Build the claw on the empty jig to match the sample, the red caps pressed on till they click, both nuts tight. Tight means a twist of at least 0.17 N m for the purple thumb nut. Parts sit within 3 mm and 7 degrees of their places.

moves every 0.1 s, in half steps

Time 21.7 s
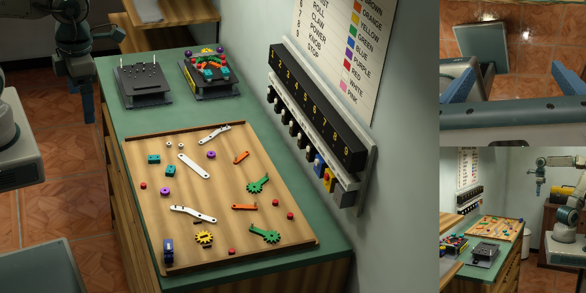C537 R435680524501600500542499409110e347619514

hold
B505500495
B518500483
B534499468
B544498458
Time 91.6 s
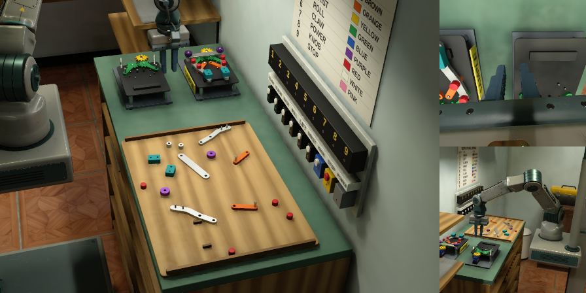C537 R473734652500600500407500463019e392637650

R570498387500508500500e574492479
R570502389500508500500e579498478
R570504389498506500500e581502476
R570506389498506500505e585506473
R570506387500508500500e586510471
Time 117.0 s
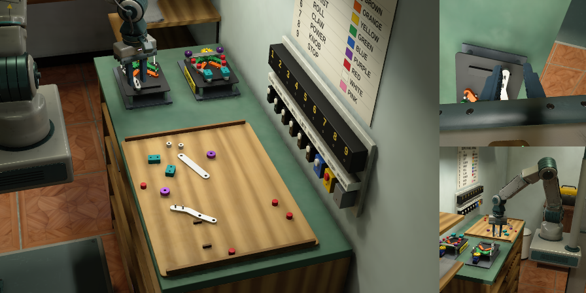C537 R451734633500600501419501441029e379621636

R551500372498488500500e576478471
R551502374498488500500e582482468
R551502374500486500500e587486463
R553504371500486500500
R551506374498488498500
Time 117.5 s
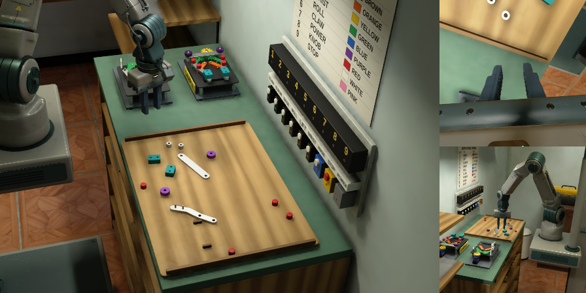C537 R464734599500600501427500432029e401616626

R553506373498488498500
R551508374500488500505e596510455
R553510373500488500500e597518453
R553512373498488500497e594522447
R553512371498488498500e593526441
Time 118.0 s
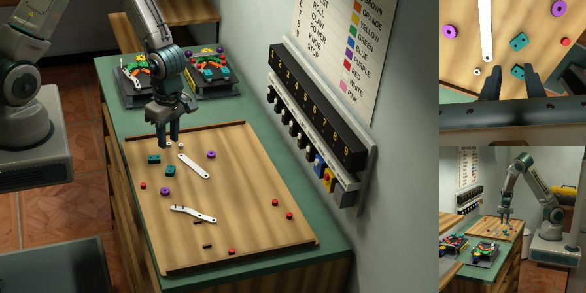C537 R477737566500600500435500424031e426619612

R551514372500488498500e590532436
R551516374500488500500
R552520377500488500500
R549524382500488498500
R541530398498490498500e564546434
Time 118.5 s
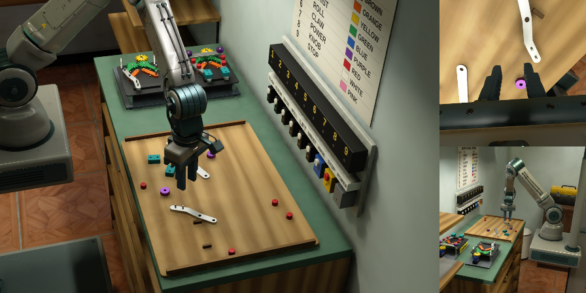C537 R490742533500600500443500418031e448629593

R531532422498492498500e550544451
R521532454
R508528478500498500500
R503520495
hold
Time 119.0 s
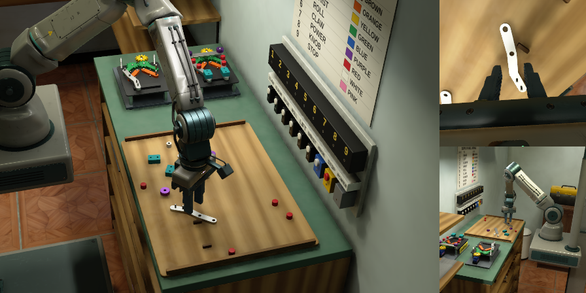C537 R494750525500600500446500416031e457637585

R500502500
hold
hold
R500506500
R500514500500500498500
R500526500
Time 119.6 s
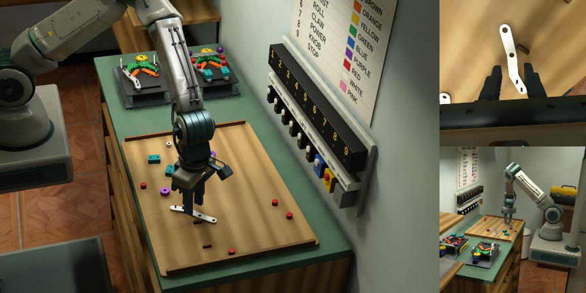C537 R494751524500600500446500416031e458638584

R500530500
R500520500
hold
hold
R500500500500500500475
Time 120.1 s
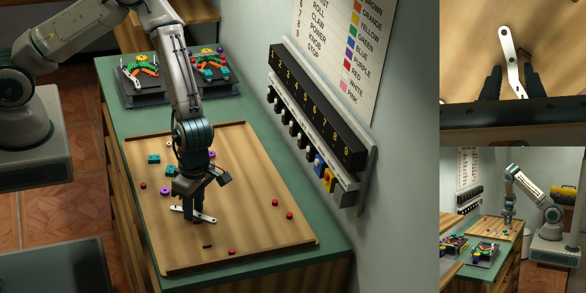C537 R494755525501600500446500416031e459640583

hold
hold
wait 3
R500486500
R499472506500498500500
R491458530500486500500
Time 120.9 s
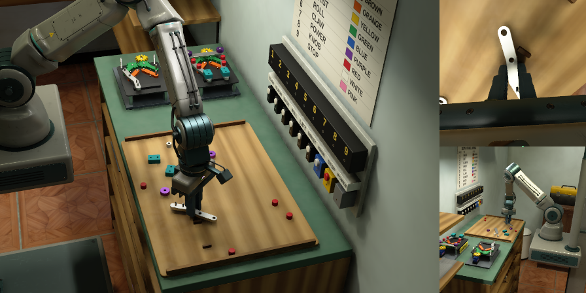C537 R494752525501600500446500416014e458638584

R484452560500474500500
R477452591500460500500e440444555
R469458615500450502500e429442561
R467466627500444502500e421444558
R465472630500444500500e417448549
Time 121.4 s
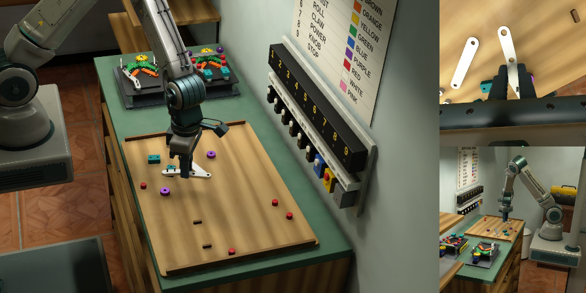C537 R488741549501600500481500402014e441624597

R465476630500442500500e420454540
R466478632500442502500e423460534
R466480632500442502500e426468529
R465484630502442500500e429474524
R465484630502442500500
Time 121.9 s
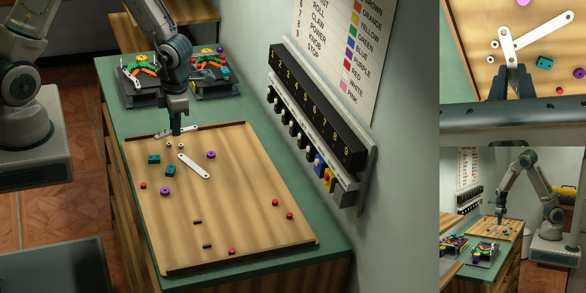C537 R479736584501600500533500406014e421614606

R466486632500444500500
R466488632500444502500
R466490632500442502500
R467490629502442500500e464498526
R466492632502442500500
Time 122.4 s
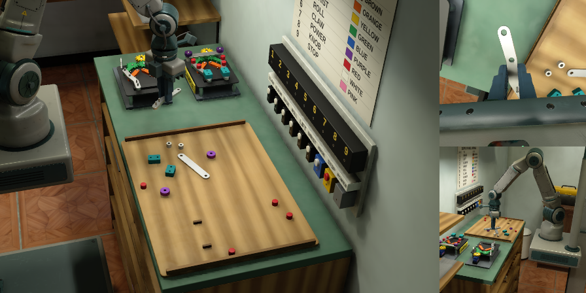C537 R471732618500600500576500435014e409611612

R466496632502442500500
R467498629500442500500
R468502623500446500500
R470506611500452500500
R478512585502462500500e496520535
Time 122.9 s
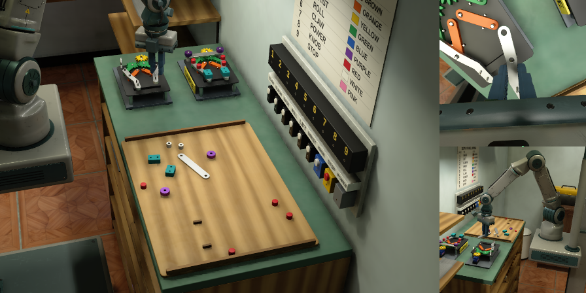C537 R462733651500600500598500479014e404614621

R486514559502474500500
R491518532502486500500
R498520513
R500514500
hold
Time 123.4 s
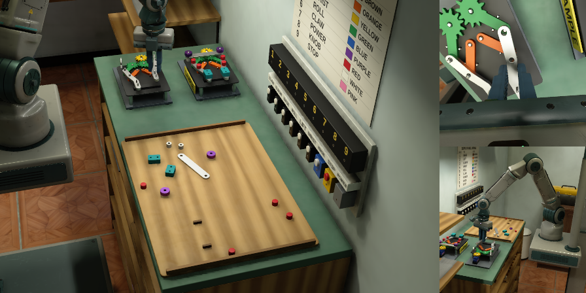C537 R460737660500600501600500492014e405618626

hold
hold
R502504500
R500508500
R500510500
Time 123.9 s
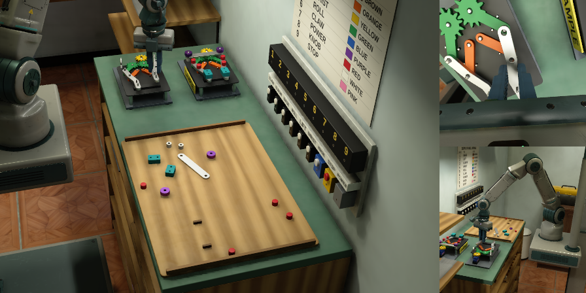C537 R460738660500600501600500492014e405618626

R500512500
R500520500
R500526498
R500518498
R500506500
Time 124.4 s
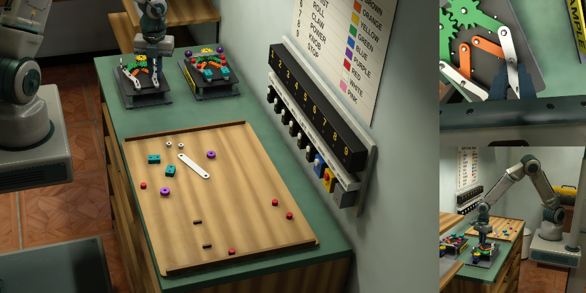C537 R460742660500600501600500491014e407620628

hold
hold
R500500500500500500515
R500500500500500500510
hold
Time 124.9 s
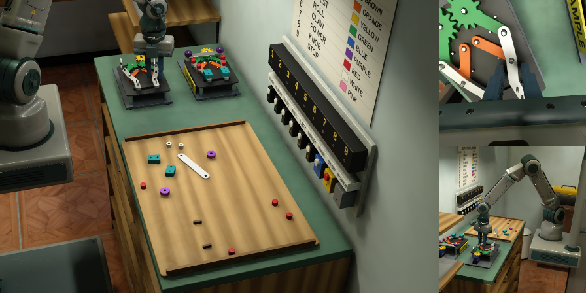C537 R460743660500600501600500492024e407620628

hold
R500494500
R500480500
R501470496
R502466487
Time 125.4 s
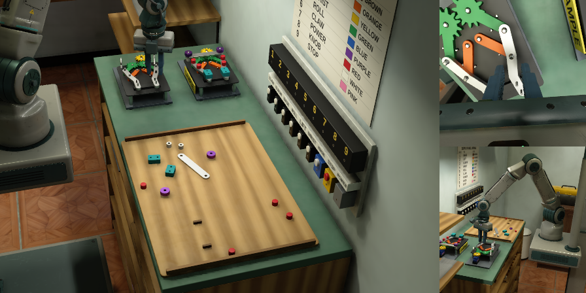C537 R460738659500600501600500492024e406618627

R500470465500502502500
R501476437500504502500
R502484404500506500504e494472452
R504490384498508500500
R500496372498508500500
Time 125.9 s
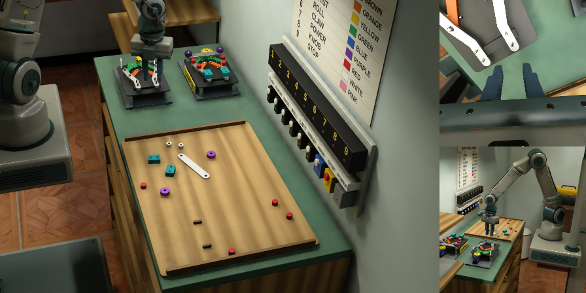C537 R461733638500600501599500487028e404612615

R504500367500508500500
R504502367500508500500
R502504370498510500500
R502506370498510500503
R504508369498508500500e514492461
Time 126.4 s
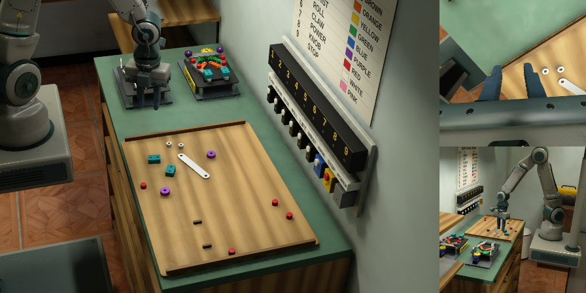C537 R461734603500600501598500479031e407606599

R504512369498508500500e521498466
R504514371498508498500e526500465
R504516371500510498500e536504463
R504520369500510500500
R505524375498508500500
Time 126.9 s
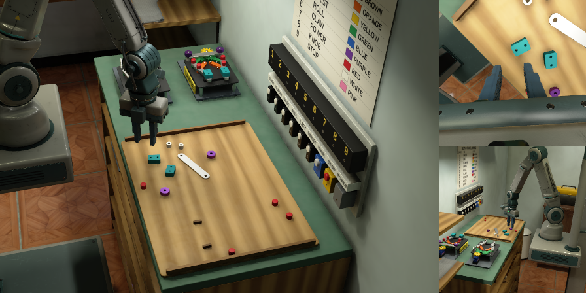C537 R462739569500600501596500471031e415607589

R504528382498508500500
R503532398
R501536423498506498500
R502536453
R501530480
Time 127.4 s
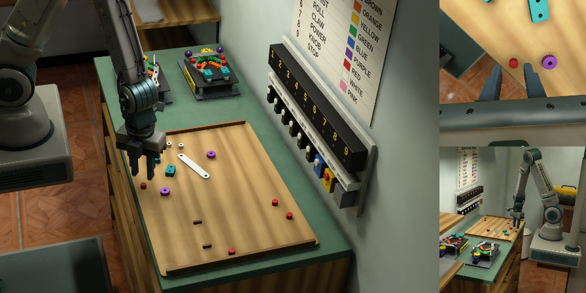C537 R462748548501600500594499467031e428612579

R499520494500500500500
hold
R500502502
hold
hold
hold
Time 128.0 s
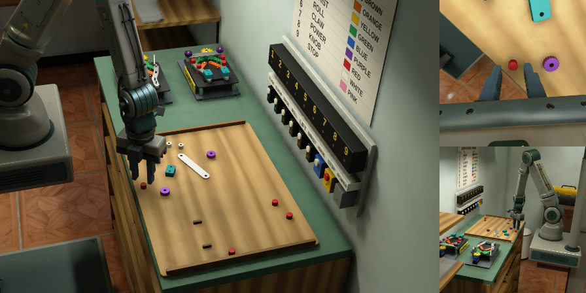C537 R462750548501600500594499467031e431613577

R500512498
R500524498e522514496
R500526498
R500520502
hold
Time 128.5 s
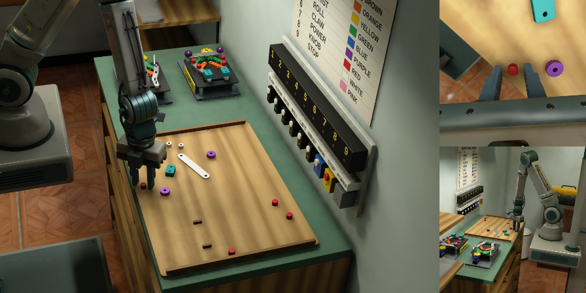C537 R462754548501600500594499467031e435616576

R500504500
hold
R500500500500500500476
hold
hold
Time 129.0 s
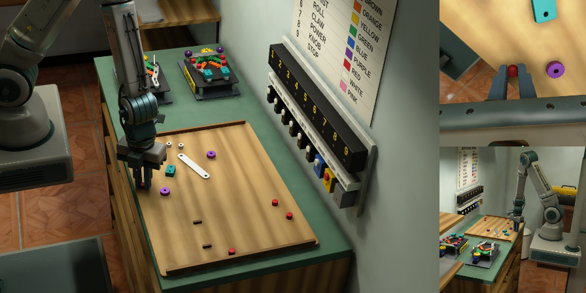C537 R462755548501600500594499467014e435616575

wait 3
R500498500
R500486500
R499472506
R499458533
R499450563
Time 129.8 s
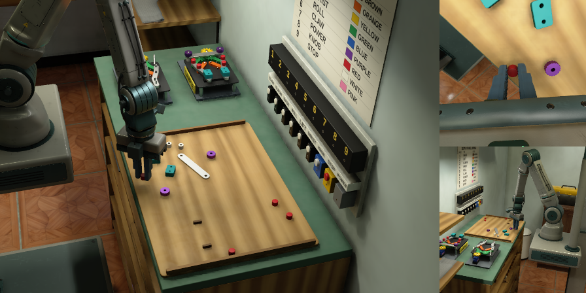C537 R462748552501600500594499467014e430613579

R498450596
R496456616
R494464629
R494470633e442488553
R495476635
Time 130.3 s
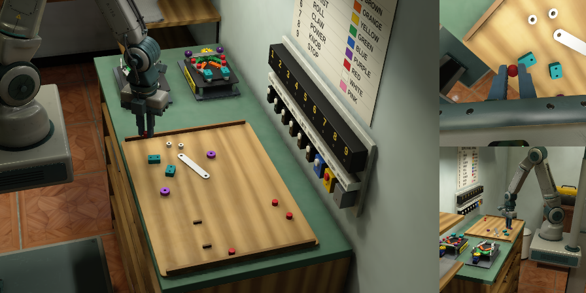C537 R461738584501600499594499467014e413607594

R497478636
R497480636
R497482634
R497484636
R497486636e479516554
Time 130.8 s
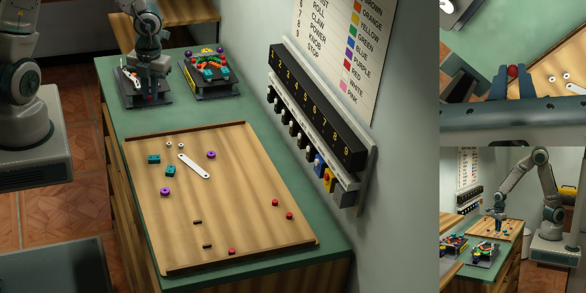C537 R461733620501600499594499467014e404607606

R497488636e482520562
R497490636e486524561
R497494636e490528563
R497496634e493534564
R496500629e495536564
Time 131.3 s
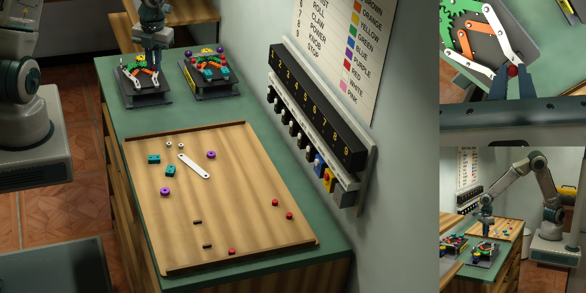C537 R460731656501600499594499467014e401614622

R497504614e498538559
R497512590e500534549
R499516563e502528538
R499520533e506520523
R502520512e506512513
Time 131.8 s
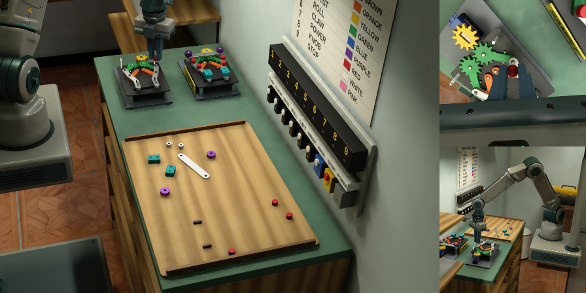C537 R460735673501600500594499467014e401622634

R502514502e505506505
Re502502502
R500500498
hold
hold
R500506500
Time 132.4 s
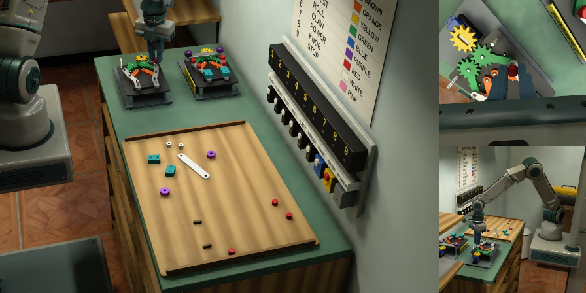C537 R460736673501600500594499467014e401623635

R500512498
R500514498
R500512500
R500516500
R500520500
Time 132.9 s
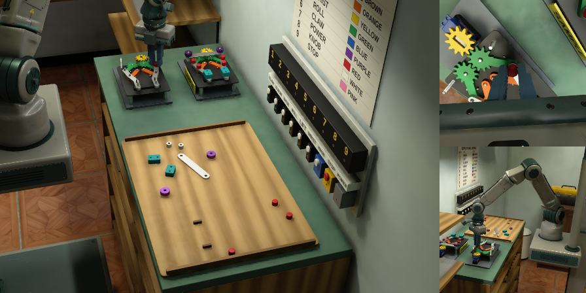C537 R460740673501600500594499467014e402624636

R500516500
R500510500
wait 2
R500506500
R500502500
hold
